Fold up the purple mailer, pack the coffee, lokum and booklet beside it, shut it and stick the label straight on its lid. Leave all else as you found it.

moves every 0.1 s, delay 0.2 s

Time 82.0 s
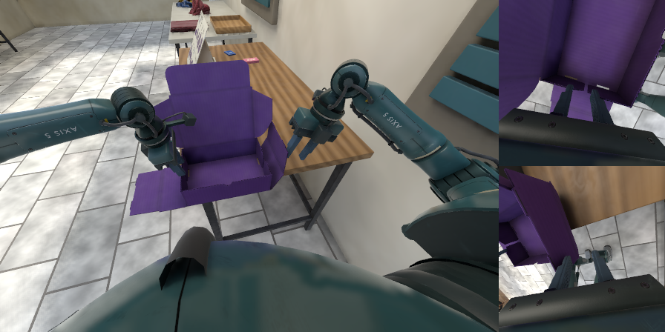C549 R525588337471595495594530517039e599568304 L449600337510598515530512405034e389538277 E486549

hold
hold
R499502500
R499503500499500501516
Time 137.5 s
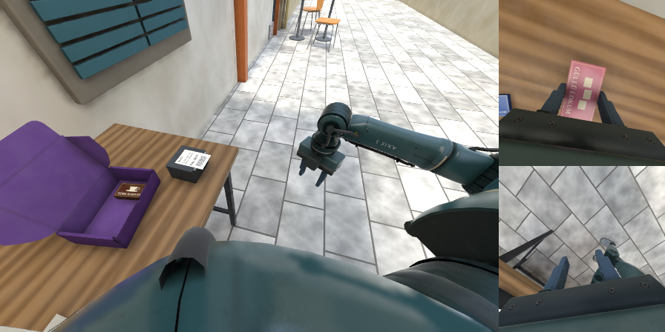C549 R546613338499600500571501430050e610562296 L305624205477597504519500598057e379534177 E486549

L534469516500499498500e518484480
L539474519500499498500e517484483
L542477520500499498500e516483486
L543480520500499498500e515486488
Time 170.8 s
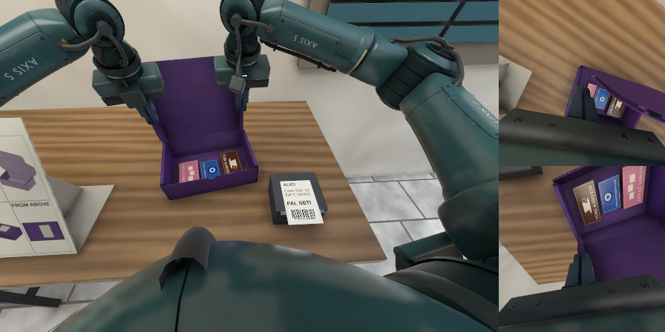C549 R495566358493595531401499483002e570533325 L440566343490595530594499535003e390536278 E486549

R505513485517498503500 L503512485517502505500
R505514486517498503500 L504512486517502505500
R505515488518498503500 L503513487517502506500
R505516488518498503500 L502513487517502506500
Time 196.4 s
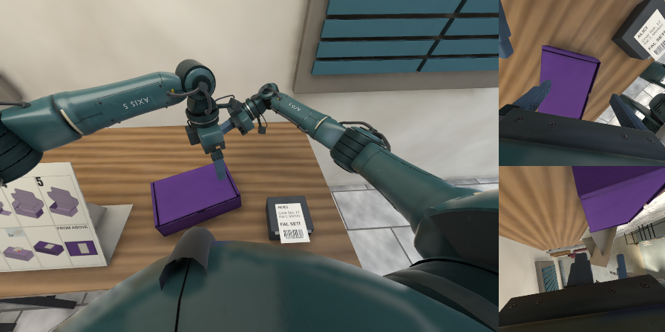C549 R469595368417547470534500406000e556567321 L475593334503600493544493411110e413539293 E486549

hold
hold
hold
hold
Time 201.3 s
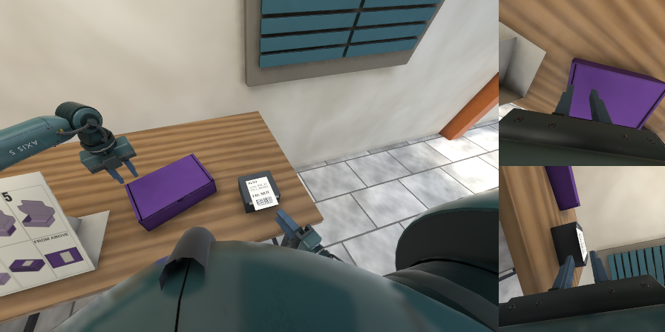C549 R521626312445506583498400505030e581593205 L405613336500600499578500563031e380548266 E486549

R488500518
R489501515500500500496
R490501513
R491501512
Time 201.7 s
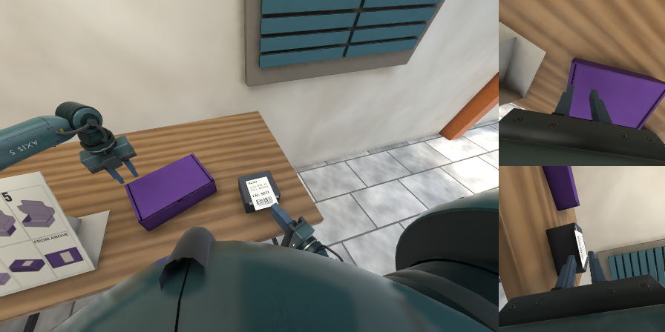C549 R516626319445505583498400505020e579598211 L405613336500600499578500563031e380548266 E486549

R494501508
hold
R500500500
R500500500500500500490
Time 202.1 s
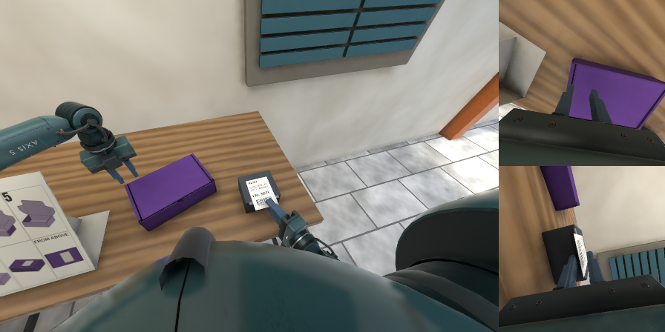C549 R514627323445505583498400505020e578601214 L405613336500600499578500563031e380548266 E486549

hold
hold
hold
R500500500500500500490
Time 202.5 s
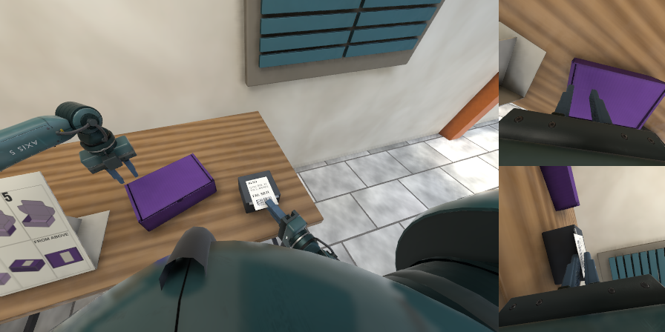C549 R514627323445505583498400505010e578601214 L405613336500600499578500563031e380548266 E486549

hold
hold
hold
hold
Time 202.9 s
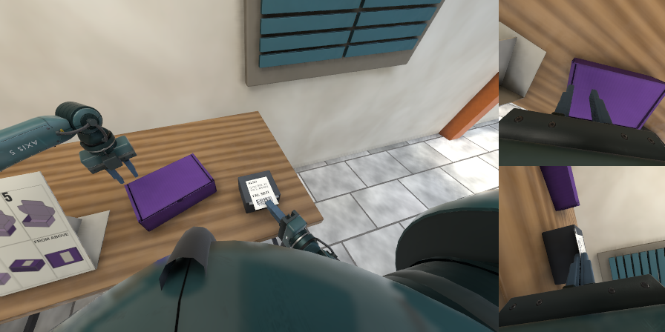C549 R513627323445505583498400505000e578601214 L405613336500600499578500563031e380548266 E486549

hold
hold
hold
R502489498
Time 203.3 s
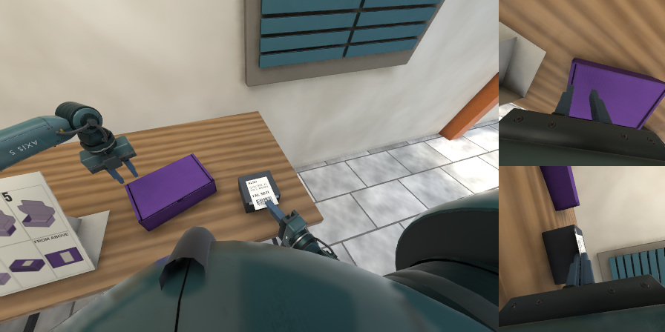C549 R514627323445505583498400505000e578601214 L405613336500600499578500563031e380548266 E486549

R503477496
R507469491
R506463489
R496463490500498500500
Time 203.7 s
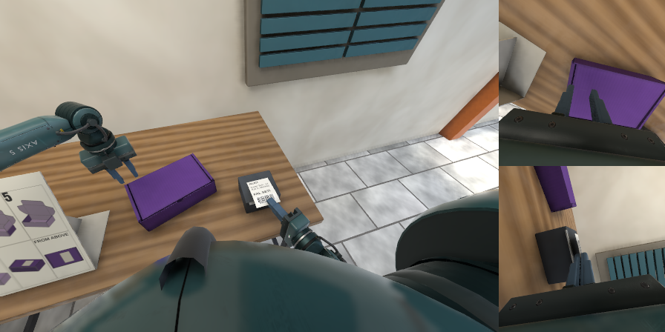C549 R515619321445506583498400505000e582598213 L405613336500600499578500563031e380548266 E486549

R481468494500496500500
R464481502500495500500
R453494508500494501500
R447500511501493501500
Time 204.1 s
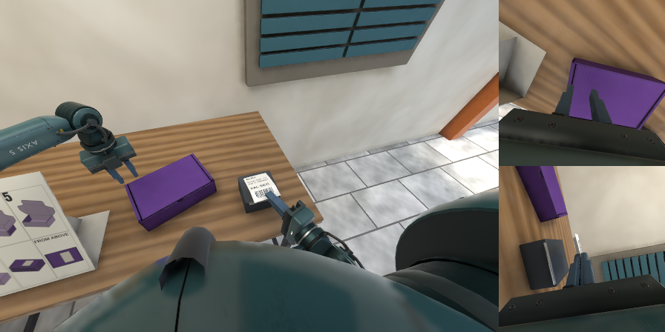C549 R508606319441506581497400506000e586598216 L405613336500600499578500563031e380548266 E486549

R446502511501492500500
R448502511500492499500
R451503511499493500500
R452505511500493500500
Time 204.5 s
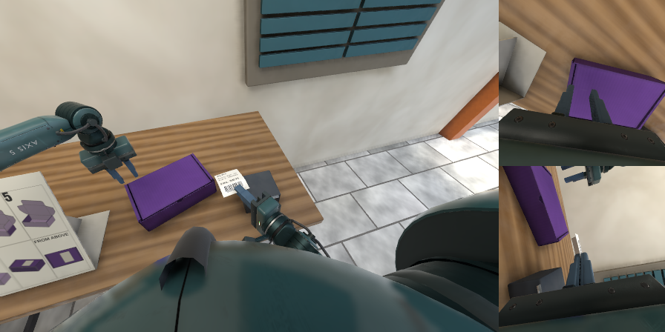C549 R485606323433505574497400504000e577608232 L405613336500600499578500563031e380548266 E486549

R453506511500493500500
R454506512500493500500e472508533
R455506512500493500500
R455506511500494500500
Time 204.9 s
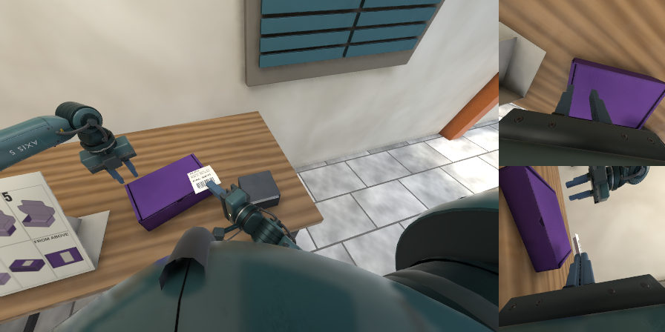C549 R465608328426505567497400504000e565613247 L405613336500600499578500563031e380547266 E486549

R455506510499494500500
R455506509499494500500
R458505508500494499500
R473503505
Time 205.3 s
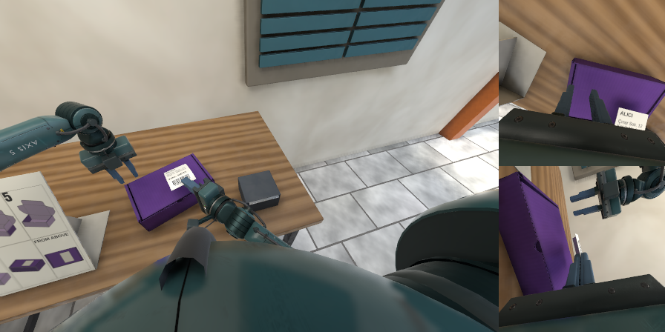C549 R446610332420505560497400504000e552614259 L405613336500600499578500563031e380548266 E486549

R491502502
hold
R500500500
hold
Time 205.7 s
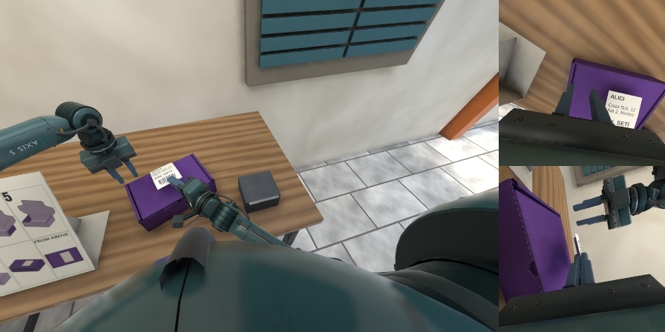C549 R439611334419506558496400504000e547613264 L405613336500600499578500563031e380548266 E486549

hold
R500500501
hold
hold
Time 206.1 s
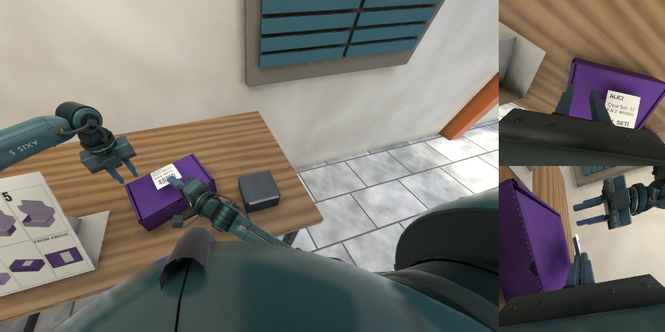C549 R439611334419506558496400504000e547613264 L405613336500600499578500563031e380548266 E486549

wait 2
Re505499508
Re508498513
Re507497514
Re507497514
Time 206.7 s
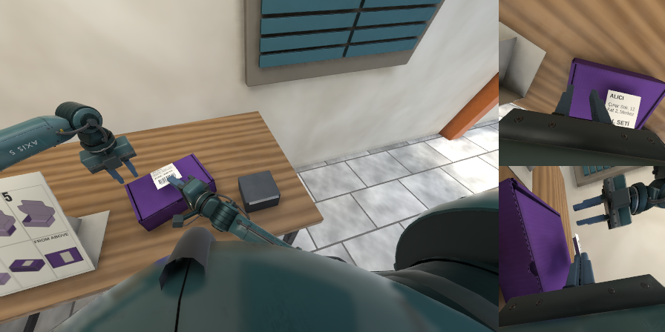C549 R439611334419506558496400504000e549612267 L405613336500600499578500563031e380548266 E486549

Re507496515
Re508495517
R499501500e507495516 L503501503
R499508501e502499505 L514503511
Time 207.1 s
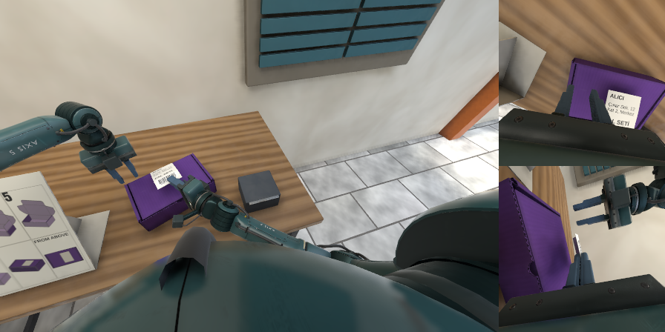C549 R439611334419506558496400504000e552611273 L405613336500600499578500563031e380548266 E486549

R499514502500499500500e496502492 L525505520
R499517502e492504485 L531506523
R499516501e490505483 L530507522
R499517500e489505482 L526511519
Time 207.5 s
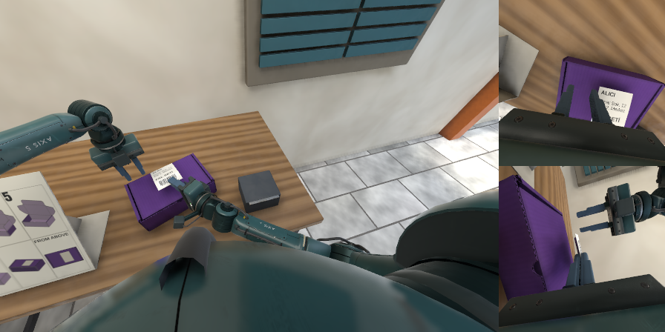C549 R439615335418506557496400504000e551611272 L412614342500600499578500563031e387549274 E486549

R500516500e489503482 L522516515
R500510500e493501489 L512522509
L503524504
L500520501
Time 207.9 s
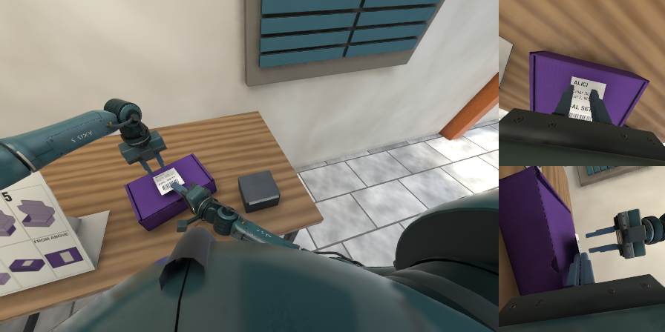C549 R438622335418506557496400504000e547612265 L422620349500600499578501563031e396553281 E486549

R500500500500500500514 L500513500
R500499500500500500509 L500506500
R501499499 L500506500
R504499492
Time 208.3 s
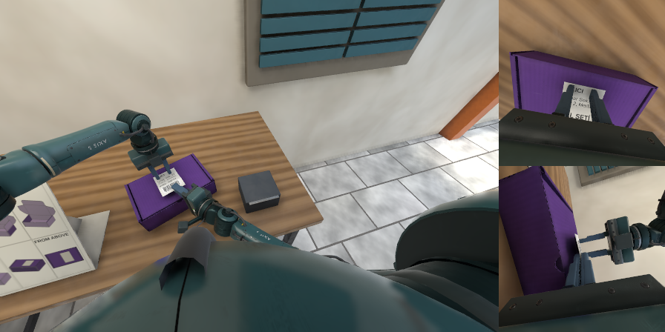C549 R438622335418505557496400504011e547612265 L422626350500600500578500563030e397555282 E486549

R509500485
R511501481
R511501483 L502504498
R506500490 L508497490
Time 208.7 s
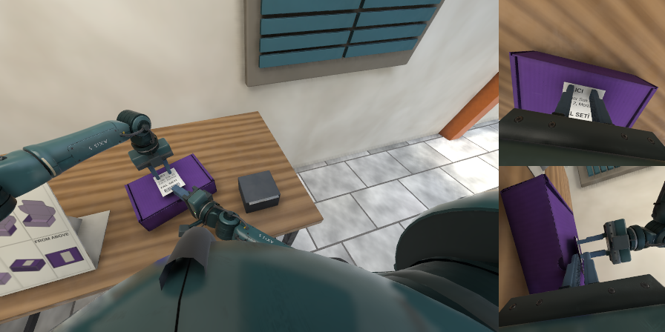C549 R441622330418506557496400504008e552613262 L422626350500600500578500563031e397555282 E486549

L514491482
L513493482
L510501486
L506510492
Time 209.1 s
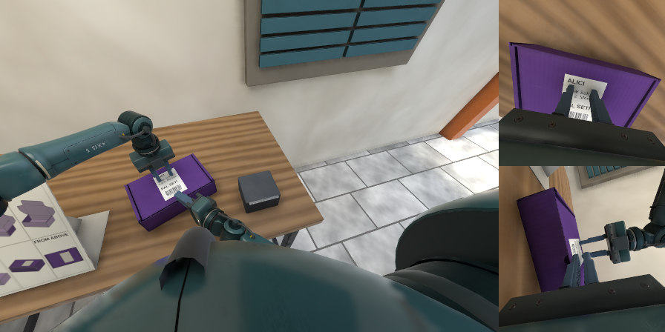C549 R443622326418506557496400504008e554614259 L426624345500600500578500563031e394554279 E486549

L504509496
L508497490
L514489482
L514492483
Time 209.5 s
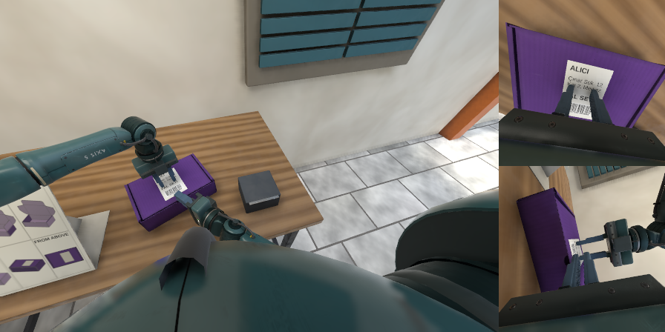C549 R443622326418506557496400504008e554614259 L429626342500600500578500563031e393555278 E486549

L510503487
L506511493e500503499
L502512498e502502501
L500507500
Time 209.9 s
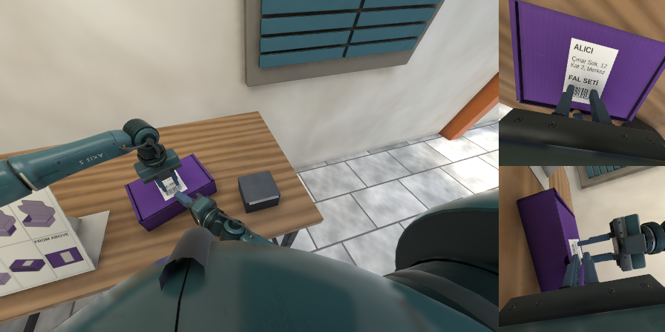C549 R443622326418506557496400504008e554614259 L434625335500600500578500563031e391555276 E486549

L500505500
hold
hold
hold
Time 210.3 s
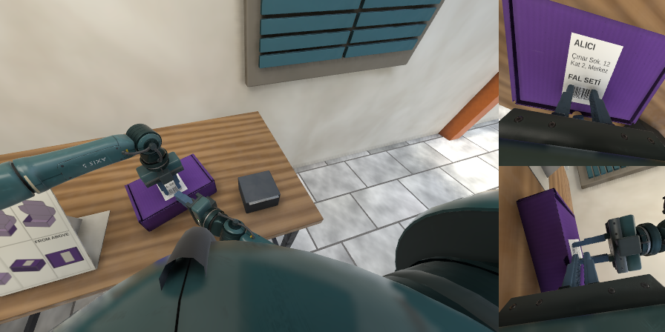C549 R443622326418506557496400504008e553614259 L434627335500600500578500563031e391555277 E486549

R501498501500499501507 L500502500
R507483502500496501500 L500488499
R514467504499493500516 L499472498500500500509
R521461506499492500500 L496459495
R525464508499491500520 L492459490500500500521
R526468510500492500500 L489464486
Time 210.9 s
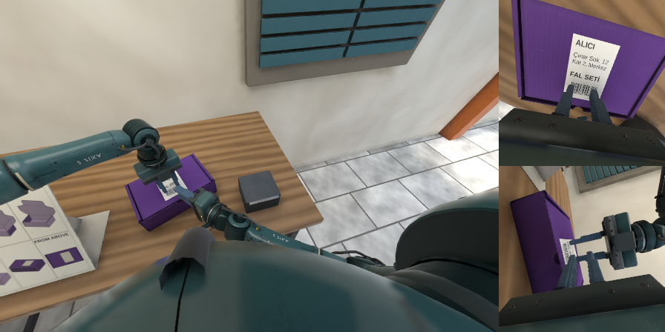C549 R447612327414505551496400504028e567608277 L434619334500600500578500563036e388550275 E486549

R527472512500493500523 L488470484499500500518
R527474512500493500500 L486472483
R524477511500494500500 L485473483499500500519
R515486507500496501500 L485474483
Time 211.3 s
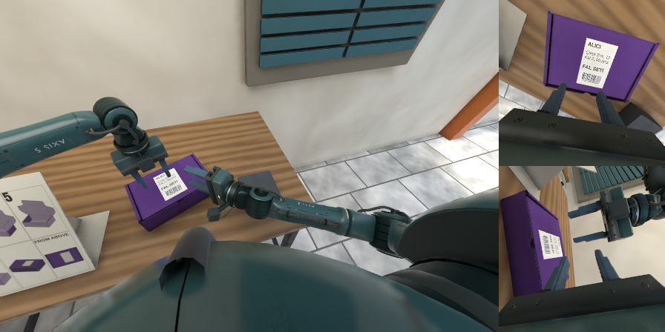C549 R459599332409506542496400505057e583594293 L429604328500600500578501563066e382544269 E486549

R505495502 L487476485
R500499500500500500500 L492485491
L497495497
L500499500500500500500
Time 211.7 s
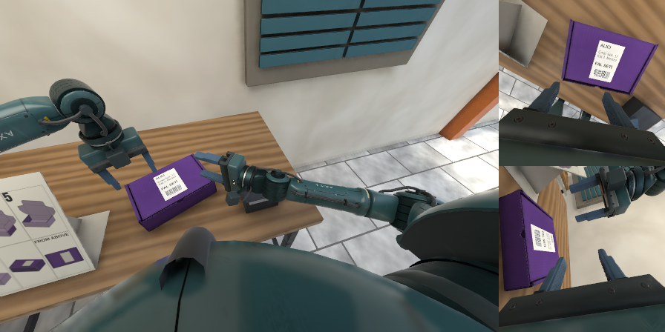C549 R464594334407505537496400505060e588589296 L423593321500600499578501563080e377540263 E486549

L500500500
hold
hold
hold
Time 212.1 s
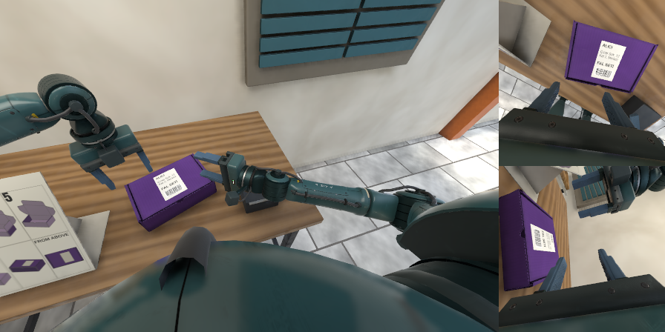C549 R464594334407506537496400505060e588589296 L423593321500600499578501563080e377540262 E486549

hold
hold
hold
hold
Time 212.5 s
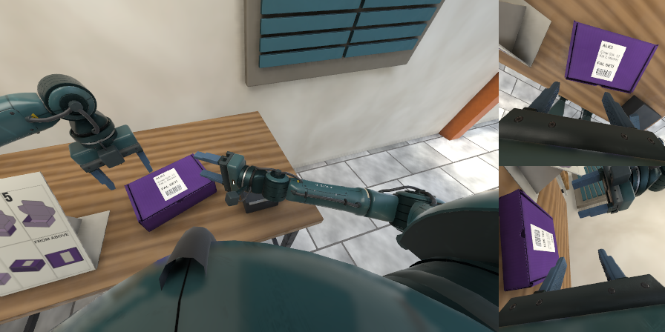C549 R464594334407506537496400505060e588589296 L423593321500600499578501563080e377540262 E486549

hold
hold
hold
hold
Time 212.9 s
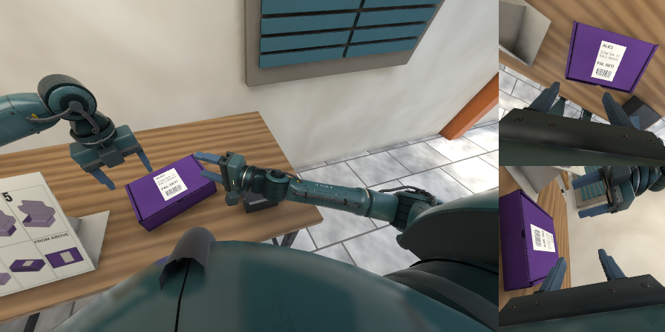C549 R464594334407506537496400505060e588589296 L423593321500600499578501563080e377540262 E486549

done
